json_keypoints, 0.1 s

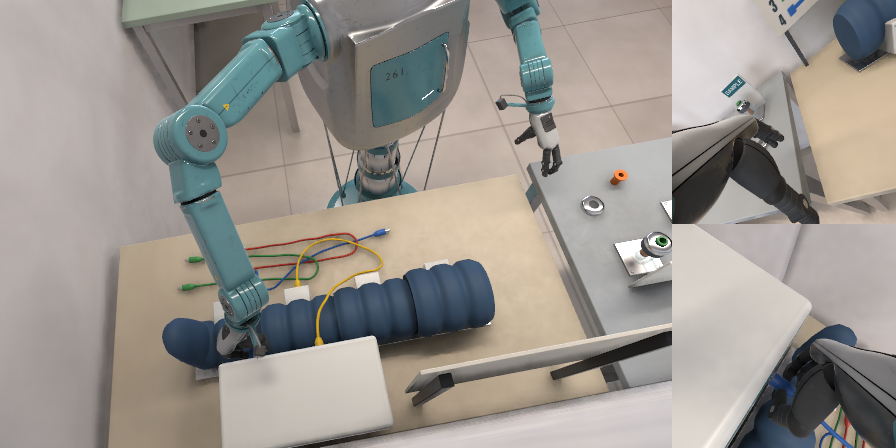R 463 -585 997, 30 25 -92, -29 -89 -34, 4, tips 18 33 106, 18 60 108, 6 45 63. L 340 271 932, 0 0 -100, -100 0 0, 96, tips 15 12 123, 21 -106 124, 4 -106 125. Base. Camera 713 -454 1928, -42 15 -90, 48 88 -7
{"right": {"points": [426.6, -615.8, 1106.9, 466.5, -574.4, 1000.9, 459.4, -596.1, 992.5], "thumb": [18.2, 33.0, 105.9], "index": [18.1, 59.6, 108.0], "middle": [6.5, 44.8, 62.9]}, "left": {"points": [340.3, 270.7, 1052.4, 282.3, 270.7, 932.4, 398.3, 270.7, 932.4], "thumb": [15.2, 11.9, 123.1], "index": [21.2, -105.6, 124.3], "middle": [4.1, -106.2, 125.3]}, "base": [0.0, 0.0, 0.000]}

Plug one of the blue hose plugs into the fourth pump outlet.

{"right": {"points": [427.7, -615.7, 1107.9, 466.9, -576.2, 1001.1, 461.0, -594.0, 994.2], "thumb": [19.2, 48.0, 97.9], "index": [22.1, 42.6, 98.0], "middle": [6.5, 44.8, 62.8]}, "left": {"points": [340.4, 270.7, 1052.3, 282.4, 270.7, 932.3, 398.4, 270.7, 932.3]}, "base": [0.0, 0.3, 0.000]}
